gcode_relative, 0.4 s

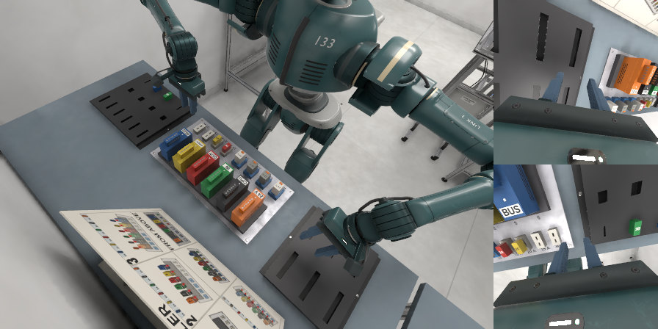R 322 -215 62, 0 1 -100, 0 -100 -1, 30. L 408 330 63, 26 -33 -91, 0 -94 34, 46. Base. Camera 689 272 668, -46 -29 -84, -66 74 11

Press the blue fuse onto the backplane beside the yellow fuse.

T1 G91 G1 X-2.4 Y-81.5 Z-0.7 A-0.4 B0.2 C0.0 S25.6
